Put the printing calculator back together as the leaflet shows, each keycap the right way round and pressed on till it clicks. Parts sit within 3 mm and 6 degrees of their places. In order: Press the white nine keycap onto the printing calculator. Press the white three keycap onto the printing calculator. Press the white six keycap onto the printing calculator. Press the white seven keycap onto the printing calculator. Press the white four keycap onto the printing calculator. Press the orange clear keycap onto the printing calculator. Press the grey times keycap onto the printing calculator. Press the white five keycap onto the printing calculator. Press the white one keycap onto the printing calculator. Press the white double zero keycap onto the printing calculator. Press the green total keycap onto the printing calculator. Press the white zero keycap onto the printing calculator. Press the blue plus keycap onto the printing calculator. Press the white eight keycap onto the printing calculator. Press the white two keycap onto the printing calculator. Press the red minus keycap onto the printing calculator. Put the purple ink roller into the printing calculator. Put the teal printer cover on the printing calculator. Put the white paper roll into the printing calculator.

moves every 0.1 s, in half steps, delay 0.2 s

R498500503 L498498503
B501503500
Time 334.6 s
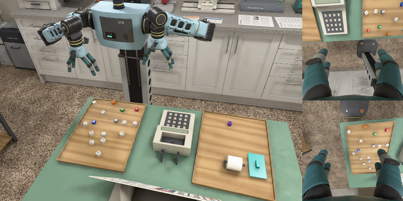C541 R415661488500600499596500473112t519434631i519566631m481566631r481434631e365638537 L506657493500600501404500527111t519566631i519434631m481434631r481566631e564635529

B503511501
L502500501 B505521502
B507531503
B510540503
B512548504
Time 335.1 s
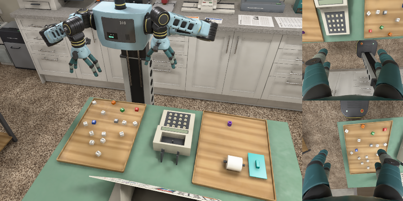C541 R422661484500600499596499474112t519434631i519566631m481566631r481434631e373638533 L513657490501600501404500526111t519566631i519434631m481434631r481566631e572635525

R504498500 B513553504
B514556504
B514557505
B513556505
B513552504
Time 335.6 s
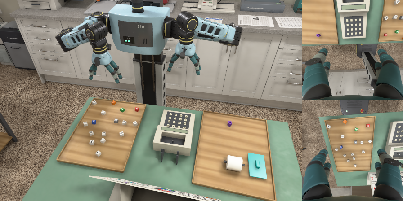C541 R451661469500600500597500475112t519434631i519566631m481566631r481434631e400638517 L542657475500600501403500525111t519566631i519434631m481434631r481566631e599635513

B512547504
B510541504
B508533503
B505523501
B503512501
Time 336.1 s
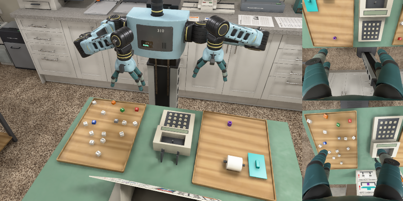C541 R475661456500600500597500476112t519434631i519566631m481566631r481434631e423638504 L566658464500600501403499523111t519566631i519434631m481434631r481566631e622635502

hold
hold
B500501499
B500502500
B501504500
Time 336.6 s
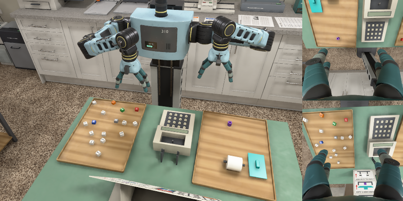C541 R477661455500600499597500477112t519434631i519566631m481566631r481434631e426638502 L567657463500600501403500523111t519566631i519434631m481434631r481566631e625635501

B501505501
B501505500
B502506500
B502507500
B502507501
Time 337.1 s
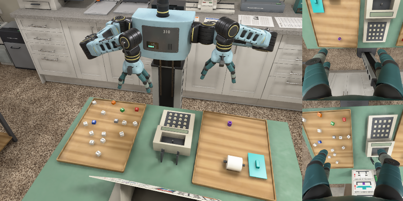C541 R481661453500600500597500477112t519434631i519566631m481566631r481434631e429638500 L571657462500600501403500523111t519566631i519434631m481434631r481566631e628635500

B502508501
B502509501
B502509501
B502509501
B502510501
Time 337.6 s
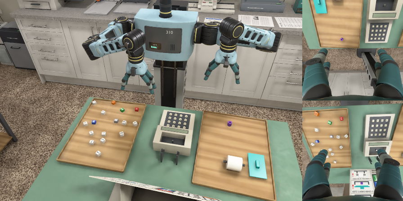C541 R485661451500600500597500477112t519434631i519566631m481566631r481434631e433638498 L576657460500600501403500523111t519566631i519434631m481434631r481566631e632635498

B503510501
B503510500
B503510500
B502510501
B502510501
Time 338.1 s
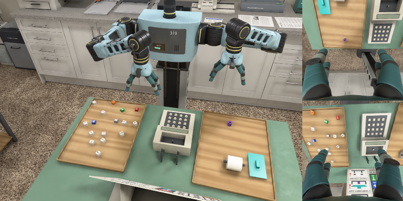C541 R490661448500600500597500477112t519434631i519566631m481566631r481434631e438638495 L581657457500600501403500523111t519566631i519434631m481434631r481566631e637635496

B503511501
B503510501
B502510501
B502509501
B502509501
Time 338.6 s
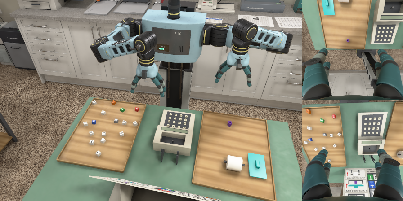C541 R496661446500600500597500478112t519434631i519566631m481566631r481434631e444638492 L586657455500600501403500522111t519566631i519434631m481434631r481566631e643635493

B502508501
B502508500
B502507500
B502507500
B502506501
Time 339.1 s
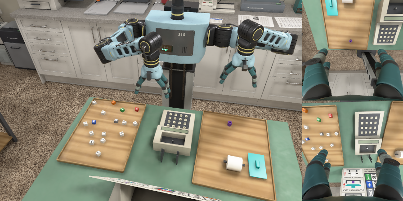C541 R500661444500600500598500478112t519434631i519566631m481566631r481434631e448638490 L590657453500600501402500522111t519566631i519434631m481434631r481566631e647635492

B501505501
B501504500
B501503500
B501502500
B500502500
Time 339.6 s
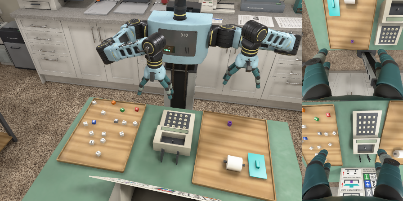C541 R503661442500600500598500478112t519434631i519566631m481566631r481434631e450638489 L593657452500600501402500522111t519566631i519434631m481434631r481566631e649635490

hold
hold
hold
hold
hold
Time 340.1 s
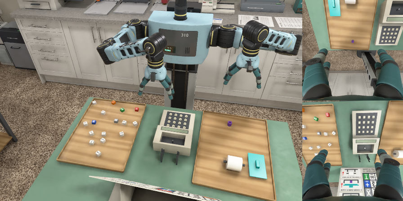C541 R503661442500600500598500478112t519434631i519566631m481566631r481434631e451638488 L594657451500600501402500522111t519566631i519434631m481434631r481566631e650635490

hold
hold
hold
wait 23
R491506507t500505500i500495500m500495500r500505500
R484514511500502500500t500511500i500489500m500489500r500511500e478500510
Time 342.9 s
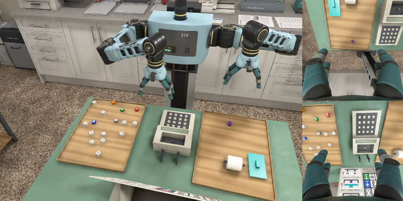C541 R503661442500600500598500478112t519434631i519566631m481566631r481434631e451638488 L593657451500600501402500522111t519566631i519434631m481434631r481566631e650635490

R466526517500504500500t500511500i500489500m500489500r500511500e454496522
R450538526500504500500t500506501i500490502m500490502r500510502e437490532
R433552534500506500500t500503500i500498500m500498500r500502500e419486545
R420564541500506500500t500510499i500491499m500491499r500509499e412486557
R413574544501506498500e414500562
